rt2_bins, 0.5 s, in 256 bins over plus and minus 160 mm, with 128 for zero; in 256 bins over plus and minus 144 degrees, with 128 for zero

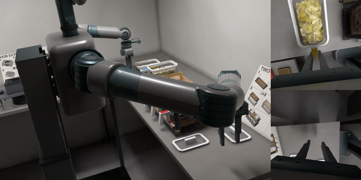R 547 -328 127, 0 0 -100, -97 22 0, 50. L 440 627 156, 0 0 -100, -3 -100 0, 22. Base. Camera -51 -1194 820, 25 89 -39, 94 -32 -12

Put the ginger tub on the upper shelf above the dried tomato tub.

0 128 128 128 128 128 128 156 126 56 214 128 128 129 255 128 128 128
